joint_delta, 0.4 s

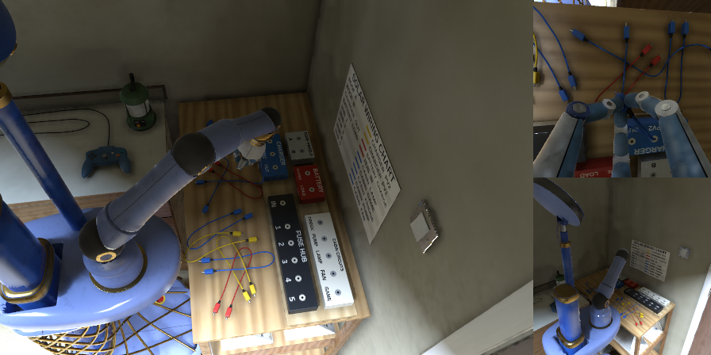R joints -12 45 29 83 -4 66 -22, 446 311 927, -30 13 -95, 49 87 -3, 6, tips 0 -7 143, 12 5 146, -12 5 146. Torso joints 531. Base. Camera 350 -536 2098, 12 55 -83, 99 -15 4

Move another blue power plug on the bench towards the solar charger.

R491489543510405398308494t500504498i477495486m523495487 B500500500
